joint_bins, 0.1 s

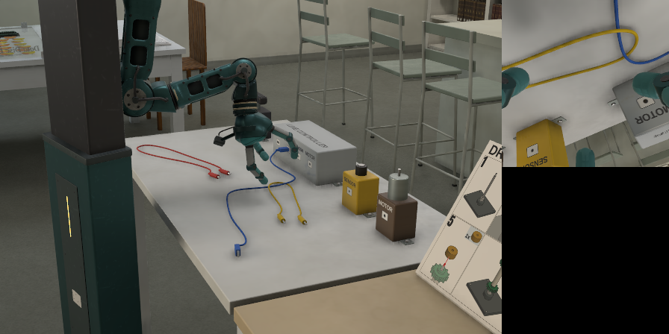R joints 25 -16 123 -20 -105 -43, 320 -132 944, 52 -11 -85, 83 33 46, 94, tips 0 -60 153, 45 26 152, -46 26 153. Torso joints 836. Base. Camera -766 -1449 1538, 57 75 -34, 79 -61 0

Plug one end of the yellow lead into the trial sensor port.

156 134 122 133 124 107 130 128 130 128 126 127 125 131 127 125 128 128 128 128
